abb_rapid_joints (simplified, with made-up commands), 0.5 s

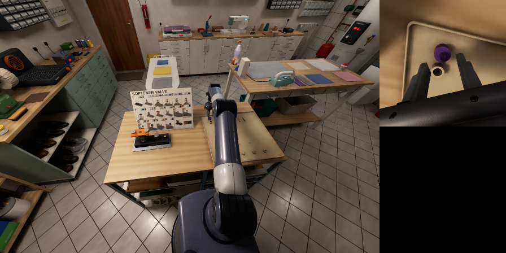R joints 11 79 22 0 79 -40, 723 -128 65, -1 0 -100, 49 -87 0, 42. Torso joints 591. Base. Head -8 49. Camera 20 142 754, 65 -10 -75, -15 -99 0
MoveAbsJ [10.9,78.9,22.5,-0.3,79.0,-40.3], v10, fine, tool0;
g_MoveTo 41.5;
Set_torso [591.0];
Set_base [0.0,0.0,0.0];
Set_head [-8.4,48.7];

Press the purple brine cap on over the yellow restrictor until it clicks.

MoveAbsJ [10.8,80.6,22.9,-0.3,77.0,-40.3], v50, fine, tool0;
Set_head [-8.5,48.7];
